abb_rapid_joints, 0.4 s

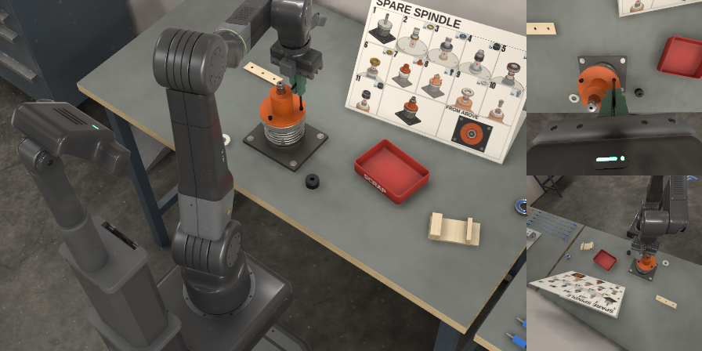R joints -21 19 87 0 73 -164, 482 88 194, 1 0 -100, 8 -100 0, 4. Torso joints 421. Base. Camera -405 -671 1349, 43 45 -78, 64 -77 -9
MoveAbsJ [-20.6,18.7,87.4,-0.3,73.3,-163.9], vmax, fine, tool0;
g_MoveTo 4.4;
Set_torso [421.0];
Set_base [0.0,0.0,0.0];

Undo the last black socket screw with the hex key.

MoveAbsJ [-20.7,18.4,86.9,-0.4,74.2,-162.8], vmax, fine, tool0;
g_MoveTo 0.2;
